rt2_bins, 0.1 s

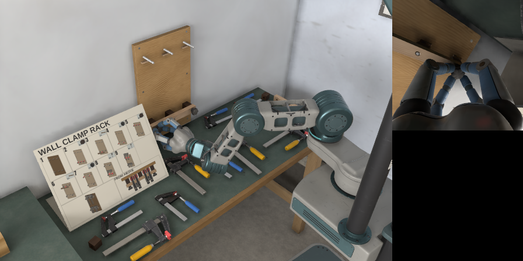R 735 317 121, 97 24 -6, -22 93 29, 24, tips 0 -21 157, 23 0 158, 0 22 157, -20 0 155. Base. Camera -405 943 1119, 65 -45 -61, -57 -82 0

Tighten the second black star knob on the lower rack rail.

0 128 128 128 163 136 126 241 128 128 128 127 128 127 128 128 128 127 128 129 128 128 128
